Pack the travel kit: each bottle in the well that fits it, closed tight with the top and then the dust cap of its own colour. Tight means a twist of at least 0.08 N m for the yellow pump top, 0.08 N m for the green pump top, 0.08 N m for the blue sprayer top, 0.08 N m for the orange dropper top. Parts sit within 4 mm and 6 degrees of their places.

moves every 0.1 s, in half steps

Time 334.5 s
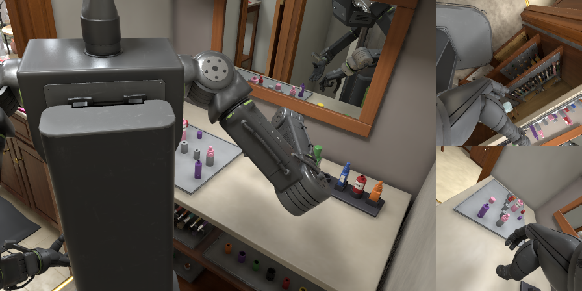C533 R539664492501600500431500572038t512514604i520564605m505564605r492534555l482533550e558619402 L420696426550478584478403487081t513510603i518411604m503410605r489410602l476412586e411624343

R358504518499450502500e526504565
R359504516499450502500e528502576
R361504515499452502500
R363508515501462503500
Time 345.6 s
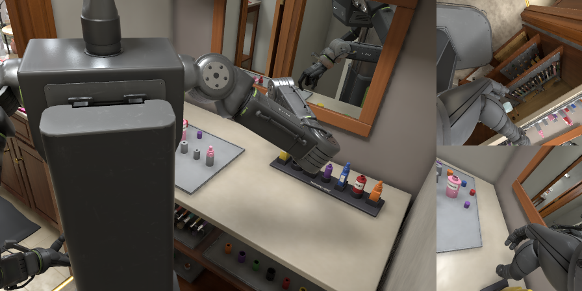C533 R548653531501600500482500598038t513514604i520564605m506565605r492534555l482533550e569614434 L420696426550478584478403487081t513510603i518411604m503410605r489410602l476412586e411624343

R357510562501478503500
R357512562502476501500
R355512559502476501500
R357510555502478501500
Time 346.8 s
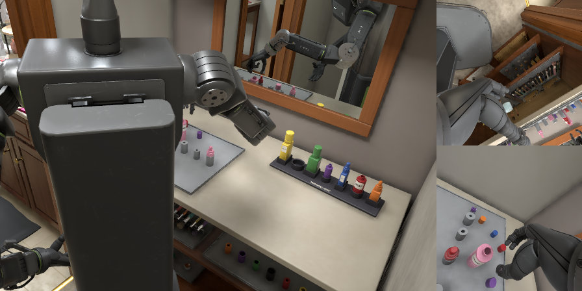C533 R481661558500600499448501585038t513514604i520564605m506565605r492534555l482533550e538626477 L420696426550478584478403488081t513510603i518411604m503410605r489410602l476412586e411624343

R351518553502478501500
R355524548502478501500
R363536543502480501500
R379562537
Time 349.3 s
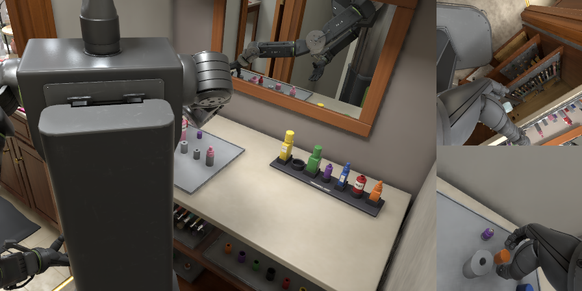C533 R446686571500600500437500578038t513514604i520564605m506565605r492534555l482533550e496623491 L420696426550478584478403488081t513510603i518411604m503410605r489410602l476412586e411624343

hold
hold
R501500498
hold
hold
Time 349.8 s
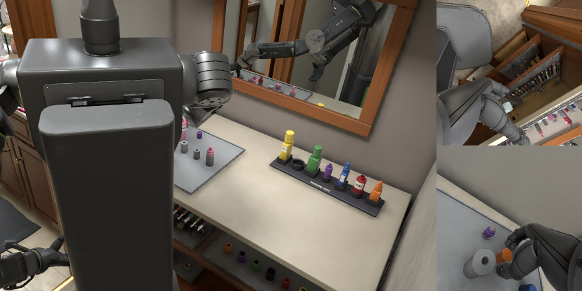C533 R446688571500600500437500578038t513514604i520564605m506565605r492534555l482533550e495623491 L420696426550478584478403488081t513510603i518411604m503410605r489410602l476412586e411624343

Rt500505500i500495500m500495500
hold
Rt500505500i500495500m500495500
Rt500504500i500495500m500495500
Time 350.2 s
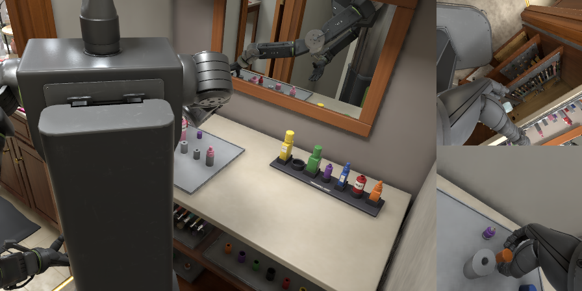C533 R446688571500600500437500578027t513519604i520559605m506559605r492534555l482533550e495623491 L420696426550478584478403488081t513510603i518411604m503410605r489410602l476412586e411624343

Rt500504500i500495500m500495500
Rt500504500i500495500m500495500
Rt500504500i500495500m500495500
Rt500499500i500495500m500494500
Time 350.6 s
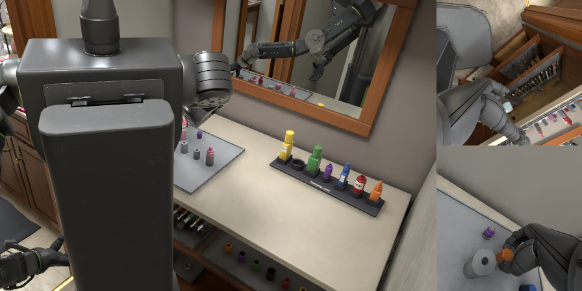C533 R446688571500600500437500578019t513522605i521553606m506554606r492534555l482533550e495623491 L420696426550478584478403488081t513510603i518411604m503410605r489410602l476412586e411624343

R501484498t500505499i499498499m500498499
R501460498t501514496i499496498m499496497r500500498l500500499
R506426495t502522493i498493497m499493496l501500498
R515396492500504500500t502521493i498491497m499491496r500500497
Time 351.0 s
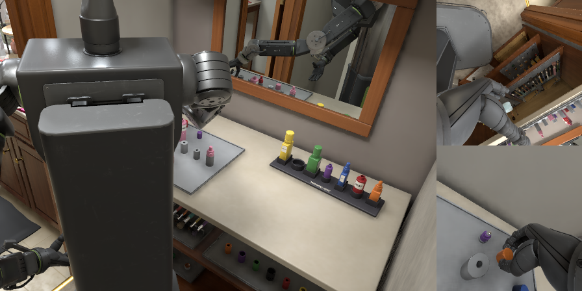C533 R446681571500600500437500578016t513524604i520553605m505553605r492534554l482533548e498624491 L420696426550478584478403488081t513510603i518411604m503410605r489410602l476412586e411624343

R532380485500510500500i498490497m500490496l501500498
R557376474500518500500r500500498l500500498
R584392461500524500500r499500498l500500498
R606418450499528502500r499500498l500500498
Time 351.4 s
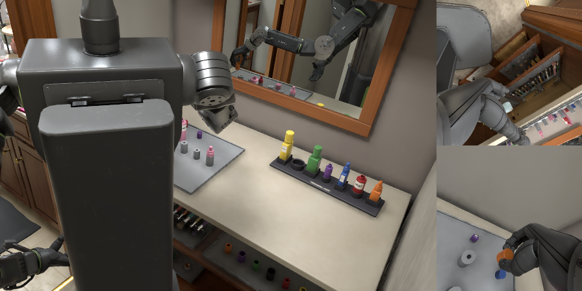C533 R453664567500600501443500582016t513524604i520552605m505553605r492534551l482533546e511626489 L420696426550478584478403487081t513510603i518411604m503410605r489410602l476412586e411624343

R621446442499528502500
R633470439498528499500t501519493r500501498l500500498
R637486439498528499500
R639498437498530499500
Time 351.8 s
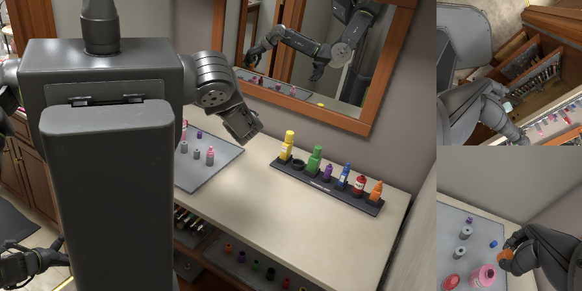C533 R476657557500600501459499591015t513525604i520552605m505554605r492535549l482533544e529628480 L420696426550478584478403487081t513510603i518411604m503410605r489410602l476412586e411624343

R638500437498530499500m499489496r500501498l500501499
R636498434498530499500
R634496435498528499500
R634496435498528499500
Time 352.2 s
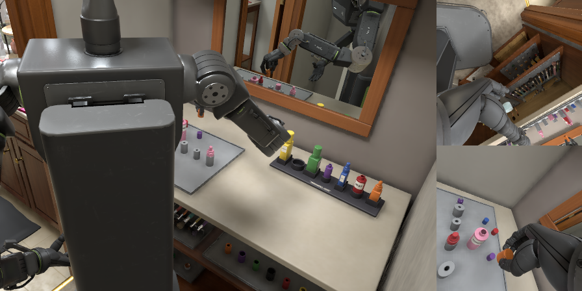C533 R498657547499600501475499597015t513525604i520552605m504554606r492535547l482534543e547627466 L420696426550478583478403487081t513510603i518411604m503410605r489410602l476412586e411624343

R634496435498530499500
R634496435499530497500
R634498435499530497500t500518494m500489495r500501499l500501500
R631500437499528497500
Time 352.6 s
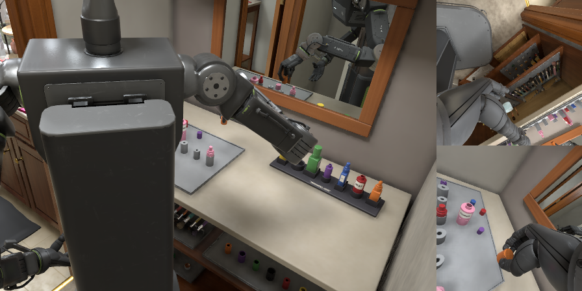C533 R520656536499600501491499600015t513525604i520552605m504553605r492536547l482535543e561621451 L420696426550478583478403487081t513510603i518411604m503410605r489410602l476412586e411624343

R633500439498530499500
R634498440499530497500
R638498441499530497500
R638500443499530497500
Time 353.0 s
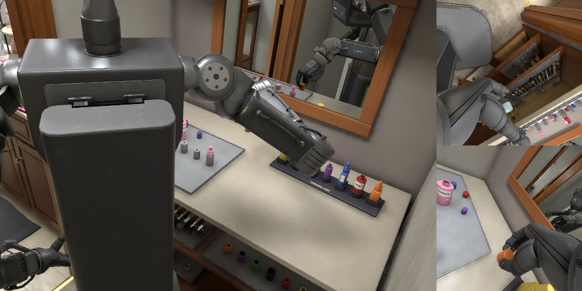C533 R542656526499600501507499600015t513525604i519551605m504553605r492536547l482535543e567617435 L420696426550478583478403487081t513510603i518411604m503410605r489410602l476412586e411624343

R640502442499530497500
R641504438499530497500
R640504435499530497500
R636502434499530497500t499519493i499492497
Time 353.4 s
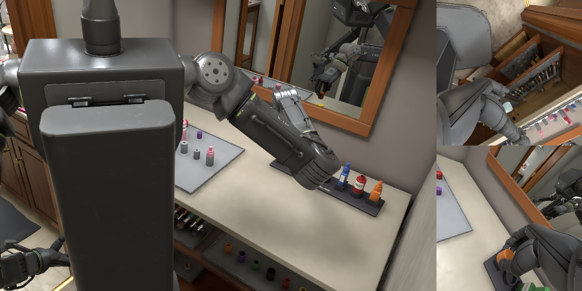C533 R564656516499600500523500597015t513525604i519551605m504553605r492536547l481535543e566616421 L420696426550478583478403487081t513510603i518411604m503410605r489410602l476412586e411624343

R634502435499532497500
R631502437499532497500
R631502437500530500500
R631500437500530500500
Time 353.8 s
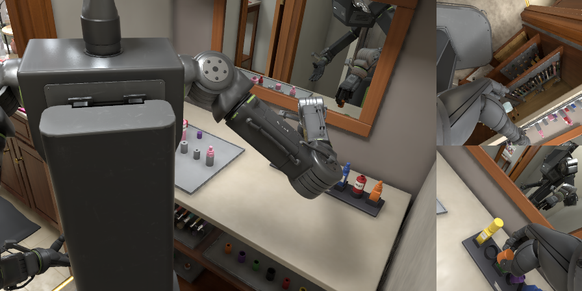C533 R585657506499600500539500592015t511525604i520551605m504554605r492536547l481535543e565615412 L420696426550478584478403487081t513510603i518411604m503410605r489410602l476412586e411624343

R631498437501530498500
R631494437499530497500e490508486
R635496438499530497500e492510498
R638496441499530497500t502518494i499493498m501488494
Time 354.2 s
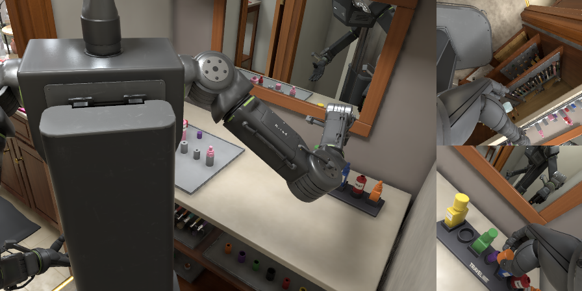C533 R607656496499600500554500584015t511525604i520551605m504554605r492536547l481535543e564615409 L420696426550478584478403487081t513510603i518411604m503410605r489410602l476412586e411624343

R640500442499530497500
R638500441501524498500
R634504440501518498500
R629508438
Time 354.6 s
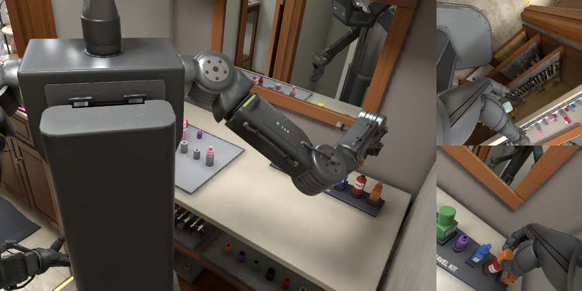C533 R629656487499600501563500577015t511525604i520550605m506554605r492536547l481535543e566613411 L420696426550478583478403487081t513510603i518411604m503410605r489410602l476412586e411624343

R612518443499506497500
R590532453t503519494
R561536467
hold
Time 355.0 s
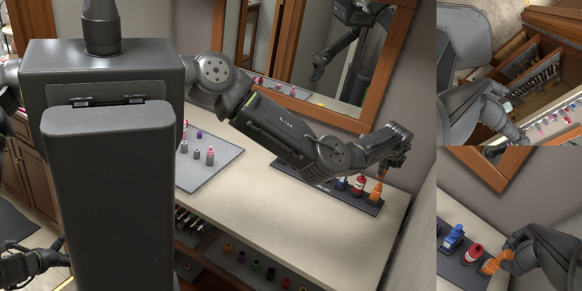C533 R643661479499600500565500576015t511525604i520550605m506554605r492536547l481535543e569610418 L420696426550478584478403487081t513510603i518411604m503410605r489410602l476412586e411624343

hold
hold
R498500499t503513496i499497499m499491497
R498500499
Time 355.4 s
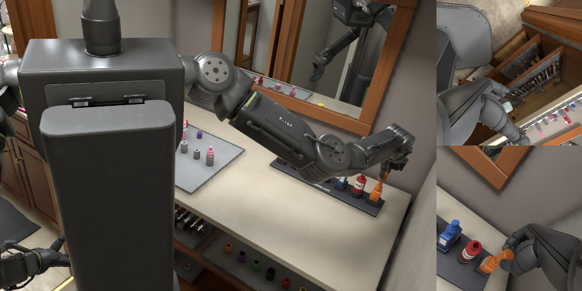C533 R644662479500600500565500576015t512524604i520550605m506554605r492536547l481535543e569610419 L420696426550478584478403487081t513510603i518411604m503410605r489410602l476412586e411624343

hold
R497502501t501513496m499491496
R495504503498500499500
R495504503
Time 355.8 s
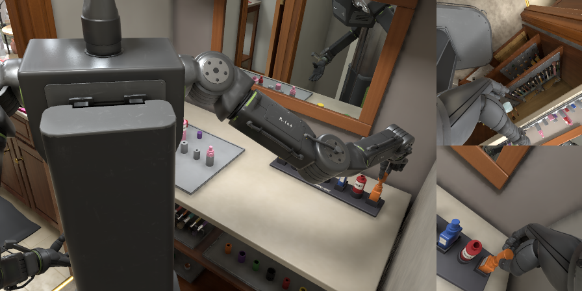C533 R644663479500600500565500576015t513525604i520551605m505554605r492536547l481535543e569611419 L420696426550478584478403487081t513510603i518411604m503410605r489410602l476412586e411624343

hold
hold
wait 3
R495498503
hold
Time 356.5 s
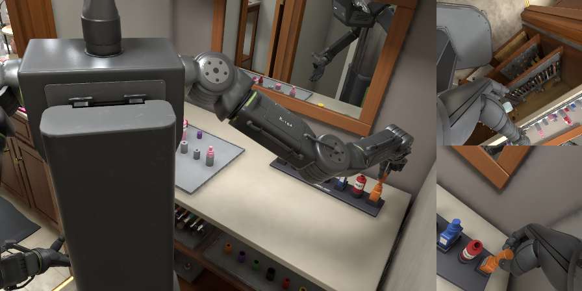C533 R644663479500600499565500576015t513525604i520551605m505554605r492536547l481535543e569611419 L420696426550478584478403487081t513510603i518411604m503410605r489410602l476412586e411624343

Rt499513496i499495498
hold
hold
R498500499
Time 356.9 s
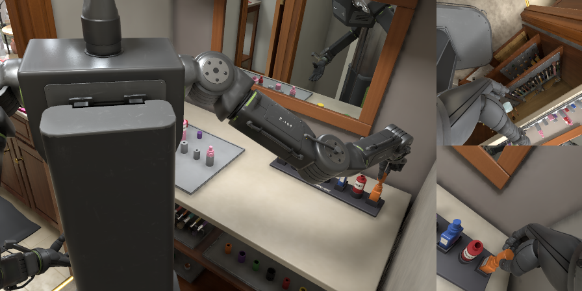C533 R644663479500600499565500576015t512524604i520551605m505554605r492536547l481535543e569611419 L420696426550478584478403487081t513510603i518411604m503410605r489410602l476412586e411624343

R501502498498502499500
R501504498
R500506500
R499508502
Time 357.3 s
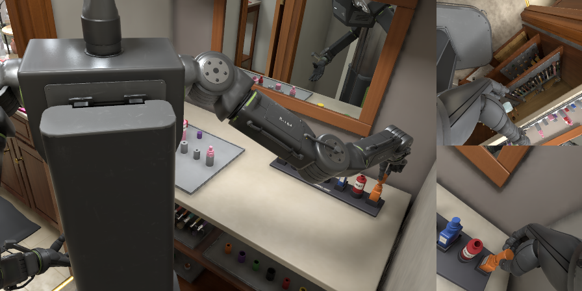C533 R644664479500600498566501576015t512524604i520551605m505554605r492536547l481535543e569611419 L420696426550478584478403487081t513510603i518411604m503410605r489410602l476412586e411624343

R499510502
R499512502
R497512501
R497512501
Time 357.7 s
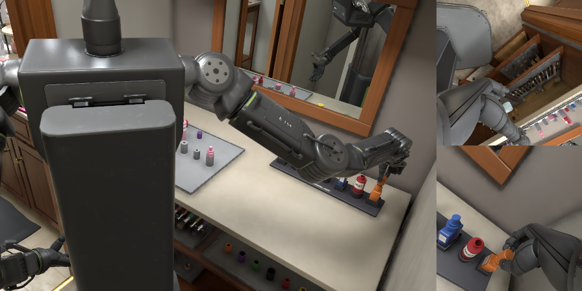C533 R645666479500600498566501576015t512524604i520551605m505554605r492536547l481535543e569611420 L420696426550478584478403487081t513510603i518411604m503410605r489410602l476412586e411624343

R499512502
R499512502
R499512502
R500512500
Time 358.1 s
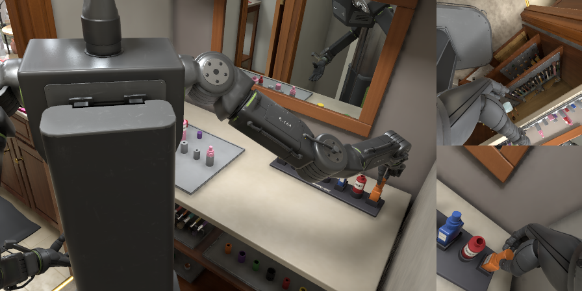C533 R645668479500600498566501576015t512524604i520551605m505554605r492536547l481535543e569612422 L420696426550478584478403487081t513510603i518411604m503410605r489410602l476412586e411624343

R500512500
R497512501
R497514501t500515495m500491496
R497516501t500518494i499495499m500490496
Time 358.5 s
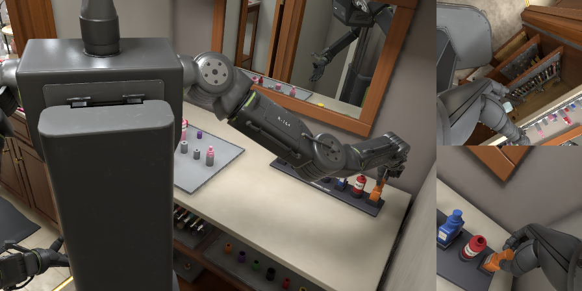C533 R645669479501600499565501576015t512524604i520550604m505553604r492536547l481535543e569612423 L420696425550478584478403487081t513510603i518411604m503410605r489410602l476412586e411624343

Rt501520494i499494499m500489496
Ri499494498
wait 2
R500504500t500510497i499497499m500495498
R501496498t500500499i500500501m500499500
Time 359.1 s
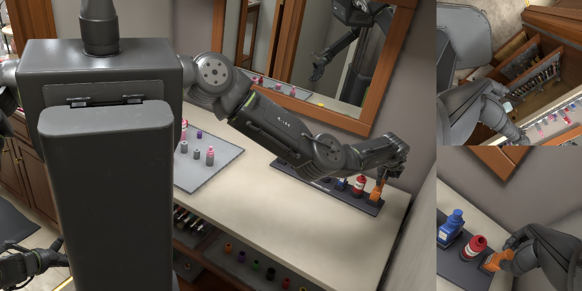C533 R645670479501600499565500576015t512524604i520550604m505553604r492536547l481535543e569613423 L420696425550478583478403487081t513510603i518411604m503410605r489410602l476412586e411624343

R501490498t500499500i500501500m500501500
R498484499t500499500i500502500m500502500
R491462503t500499500i500502500m500502500
R479440508500498500500t500498500i500503500m500503500
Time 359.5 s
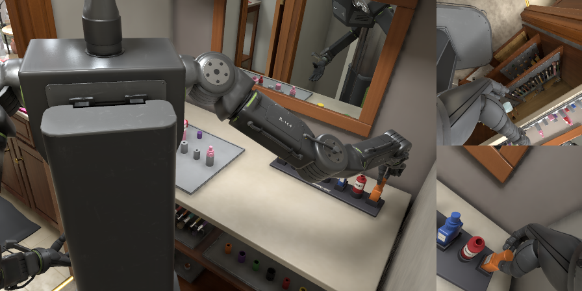C533 R645668479500600498566501575020t512521604i520552605m505555605r492536547l481535543e569612421 L420696426550478584478403487081t513510603i518411604m503410605r489410602l476412586e411624343

R452428520500494500500t500493500i500510500m500508500r500499503l500499503
R423430532500486500500t500488500i500516500m500514500
R394446544500478500500t500487500i500517500m500514500r500498506l501499505
R376464553500470500500i500511500r500500503e485504455
